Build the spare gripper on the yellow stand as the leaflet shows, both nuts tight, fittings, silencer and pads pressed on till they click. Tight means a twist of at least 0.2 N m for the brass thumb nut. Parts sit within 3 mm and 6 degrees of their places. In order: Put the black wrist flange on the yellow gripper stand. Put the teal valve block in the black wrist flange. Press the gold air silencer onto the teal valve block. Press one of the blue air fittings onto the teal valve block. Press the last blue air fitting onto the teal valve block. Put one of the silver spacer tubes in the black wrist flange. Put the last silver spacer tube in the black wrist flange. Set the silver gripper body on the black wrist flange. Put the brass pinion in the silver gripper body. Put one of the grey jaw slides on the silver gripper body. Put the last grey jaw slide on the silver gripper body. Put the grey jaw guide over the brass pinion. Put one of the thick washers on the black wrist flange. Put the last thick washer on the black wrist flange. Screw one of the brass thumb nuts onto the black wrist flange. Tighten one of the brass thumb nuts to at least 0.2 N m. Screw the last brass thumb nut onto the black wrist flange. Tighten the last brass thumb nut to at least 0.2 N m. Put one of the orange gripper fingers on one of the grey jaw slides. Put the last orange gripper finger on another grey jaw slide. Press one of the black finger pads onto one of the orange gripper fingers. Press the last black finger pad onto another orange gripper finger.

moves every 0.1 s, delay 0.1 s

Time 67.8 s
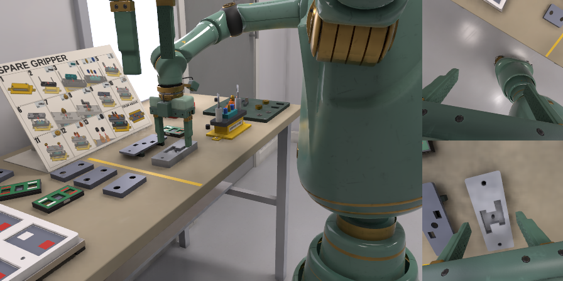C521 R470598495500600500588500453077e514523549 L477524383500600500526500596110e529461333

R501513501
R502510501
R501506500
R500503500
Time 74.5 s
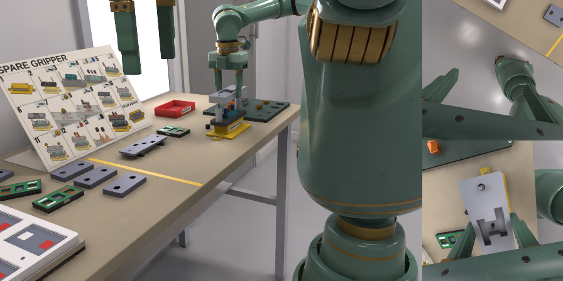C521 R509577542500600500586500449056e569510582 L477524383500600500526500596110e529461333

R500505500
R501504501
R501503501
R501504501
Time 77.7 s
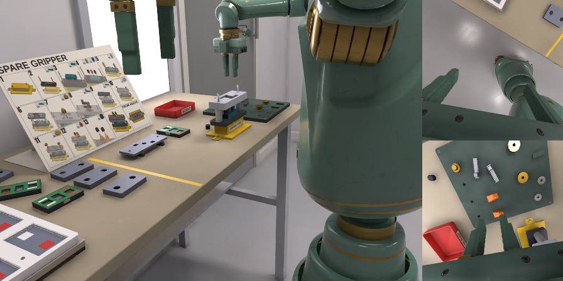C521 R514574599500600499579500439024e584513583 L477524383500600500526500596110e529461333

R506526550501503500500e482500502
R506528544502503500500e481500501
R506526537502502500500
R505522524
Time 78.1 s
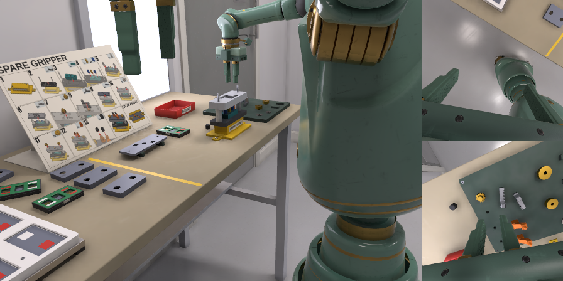C521 R515584617500600499577499436024e577513583 L477524383500600500526500596110e529461333

R502516512
R500509505
hold
hold
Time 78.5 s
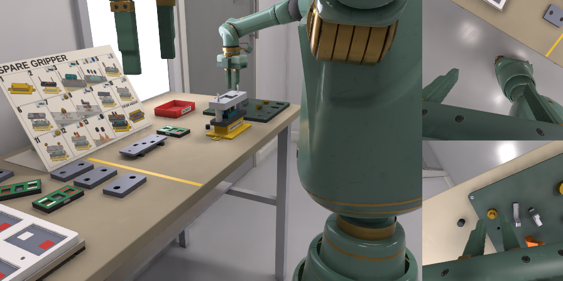C521 R516591624500600500576500435024e572515583 L477524383500600500526500596110e529461333

hold
R500506500500501500500
R499512499
R498514499
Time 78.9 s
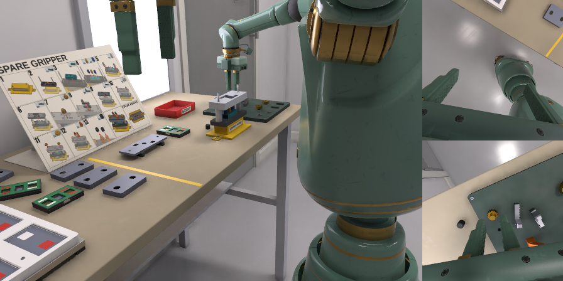C521 R516593624500600500576500435024e572516583 L477524383500600500526500596110e529461333

R499513500
R500510500
R501507499
R500503499
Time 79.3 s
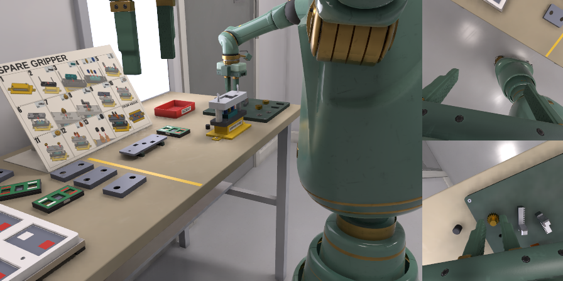C521 R516599624500600500576500435024e570518582 L477524383500600500526500596110e529461333

hold
hold
R501500500500500500476
hold
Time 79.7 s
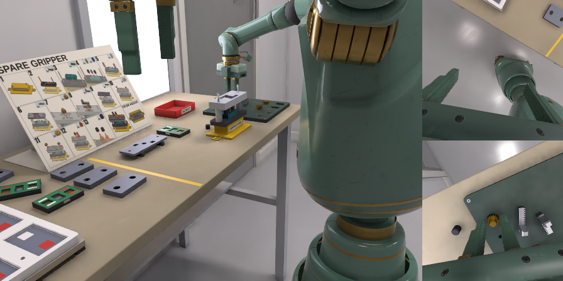C521 R516599623500600500576500435016e570518582 L477524383500600500526500596110e529461333

hold
hold
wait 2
R500491498
R499480495
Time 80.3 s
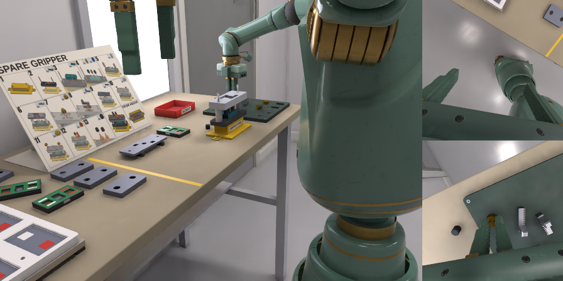C521 R516599623500600500576500435011e570518582 L477524383500600500526500596110e529461333

R499470484
R498465471
R496467462
R495472456
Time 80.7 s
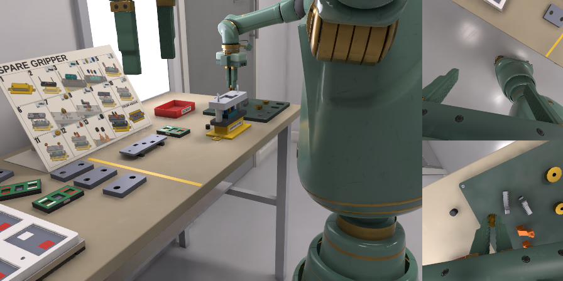C521 R515584612500600501576501435011e580514583 L477524383500600500526500596110e529461333

R494475451
R493476447
R493479446
R492481446
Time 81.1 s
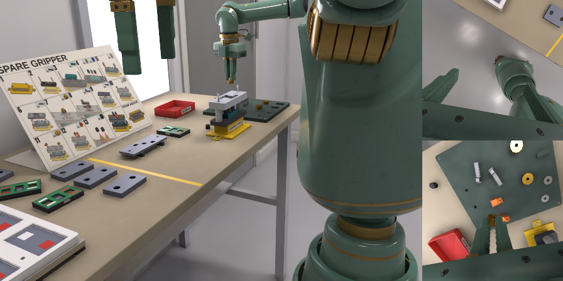C521 R513574590500600501576501435011e585513583 L477524383500600500526500596110e529461333

R494483447
R496486448
R496488448e489493502
R495490447e483489502
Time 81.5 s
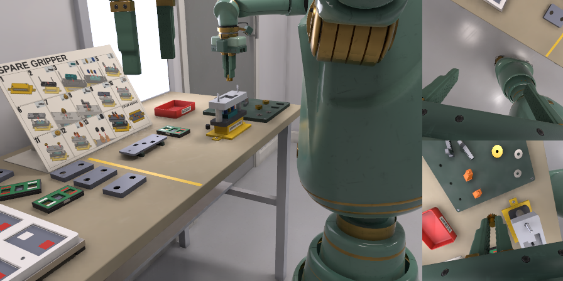C521 R511567567500600501576501435011e582511583 L477524383500600500526500596110e529461333

R494493448e478491500
R495497450
R495502459
R496507469
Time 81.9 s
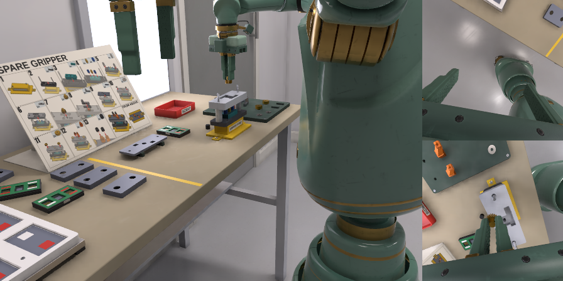C521 R509565548500600501576501435011e574508583 L477524383500600500526500596110e529461333

R497510482
R499511492
R501511498
R501509499
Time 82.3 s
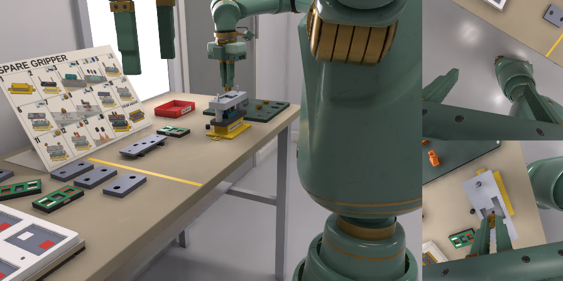C521 R508571542500600500576500435011e568509582 L477524383500600500526500596110e529461333

R501505500
hold
hold
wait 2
R500501499
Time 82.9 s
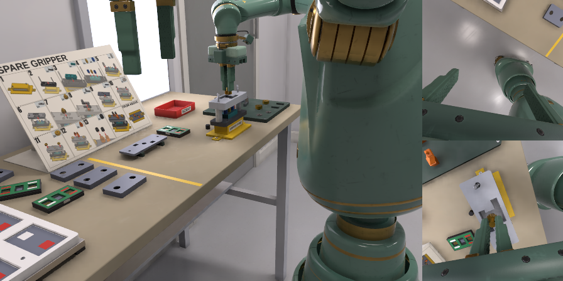C521 R509572542500600500576500435011e568509582 L477524383500600500526500596110e529461333

R500503499
R501504500
R501504500
R500503500
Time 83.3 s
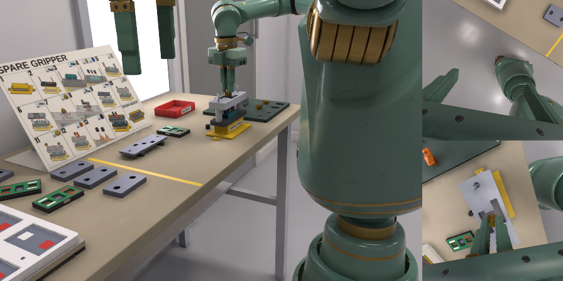C521 R509573542500600500576500435011e568510582 L477524383500600500526500596110e529461333

R500503500
R501503500
R501503500
R500504499
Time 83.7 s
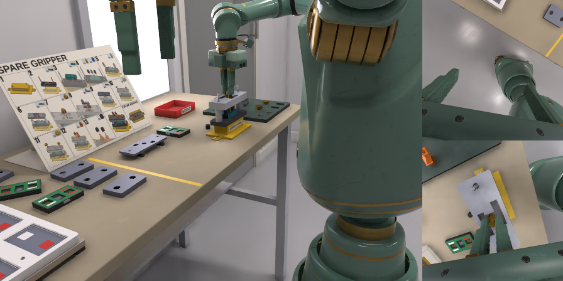C521 R509575542500600500576500435011e568510582 L477524383500600500526500596110e529461333

R500504500
R501502500
R501501500
hold
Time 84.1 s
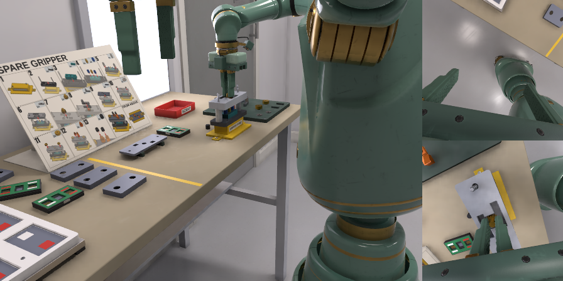C521 R509577541500600500576500435011e568511582 L477524383500600500526500596110e529461333

hold
R500500500500500500515
R500500500500500500505
hold
hold
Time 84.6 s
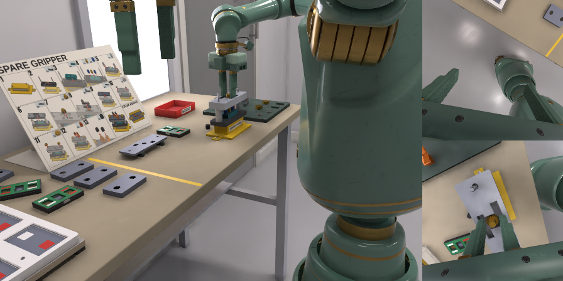C521 R509577542500600500576500435016e568511582 L477524383500600500526500596110e529461333

hold
hold
R501491501
R502483503500499500500
R506477513500497500500
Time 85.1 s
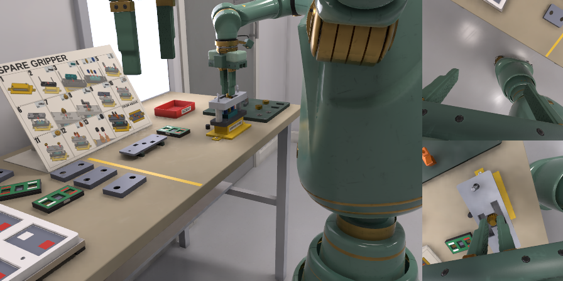C521 R509573542500600500576500435016e569510582 L477524383500600500526500596110e529461333

R510476525500495500500
R512483536500493500500
R513492543501492500507
R515499546501492500500
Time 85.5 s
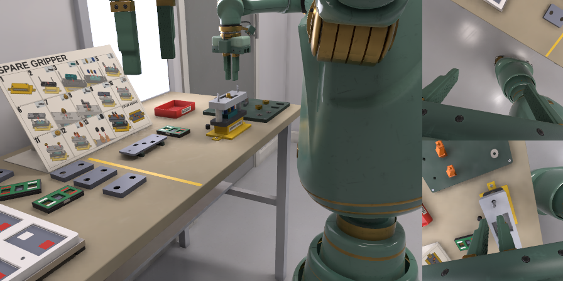C521 R513566557500600500582500443016e581511583 L477524383500600500526500596110e529461333

R516503547500493500500
R517507549500493499500
R517511551501492499500
R517515551501492500500
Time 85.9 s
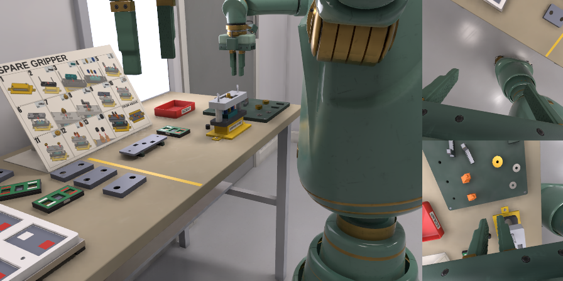C521 R519568576500600499587500451023e590513582 L477524383500600500526500596110e529461333

R518519549501493500500
R518523548501493500500
R517526546501493500500
R514529538501493500500
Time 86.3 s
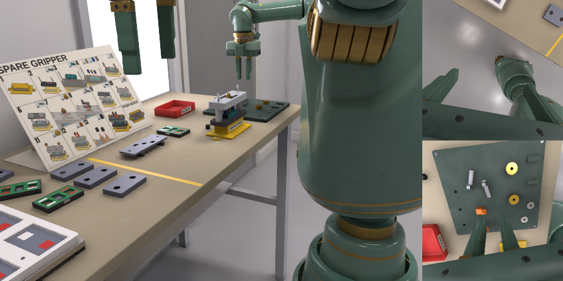C521 R527578599500600499593500463023e596516581 L477524383500600500526500596110e529461333

R510530529501494500500
R505525517
R502518506
R500509501
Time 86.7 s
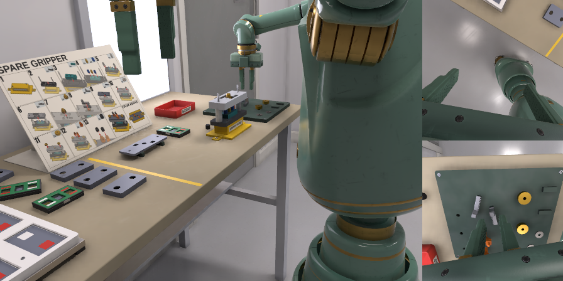C521 R529589608500600499595500468023e594516581 L477524383500600500526500596110e529461333

R500503500
hold
hold
R500507501
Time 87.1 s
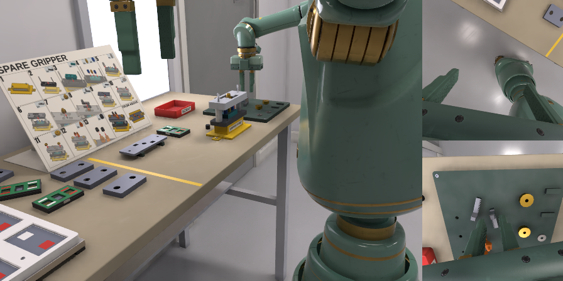C521 R529590608500600500595500468023e594516581 L477524383500600500526500596110e529461333

R500514501
R500516500
R501514500
R501511500
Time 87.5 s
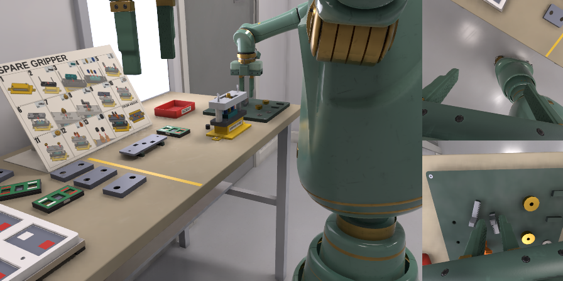C521 R529597608500600500595500468023e592516582 L477524383500600500526500596110e529461333

R500508499
hold
hold
hold
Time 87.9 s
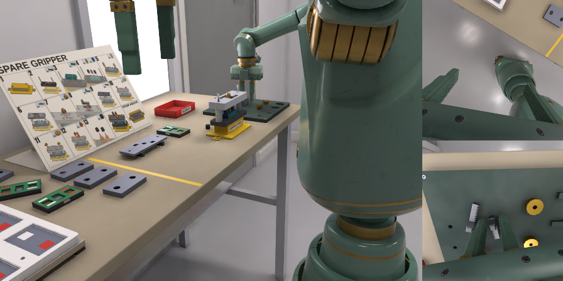C521 R529599608500600500595500468023e591517582 L477524383500600500526500596110e529461333

R500499500500500500477
hold
R500500500
hold
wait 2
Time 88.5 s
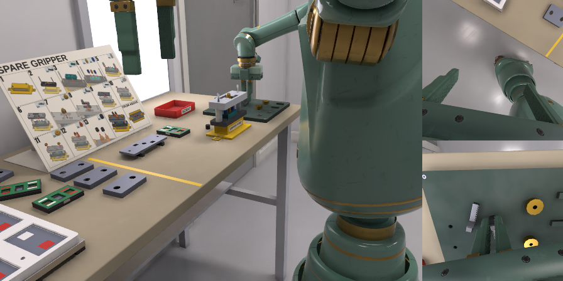C521 R529599608500600500595500468009e591517582 L477524383500600500526500596110e529461333

R500491500
R500481499
R499468493
R498458487500502500500
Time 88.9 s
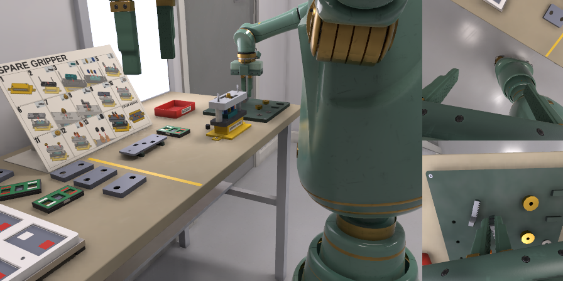C521 R529593607500600500595500468009e592516581 L477524383500600500526500596110e529461333

R496456478500503500500
R493459470500503499500
R491464465500503499500
R489469462499503500500
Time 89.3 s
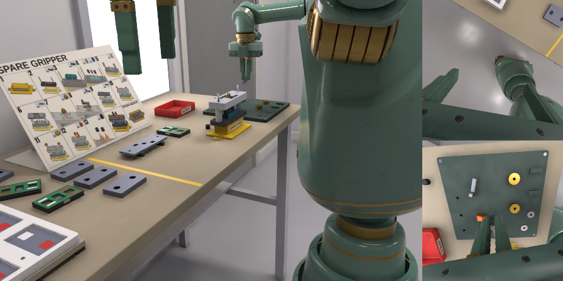C521 R526573595500600501593501463009e598515580 L477524383500600500526500596110e529461333

R489474458499504500500
R489478455499504500500
R488482453499504500500
R487485451499504500500
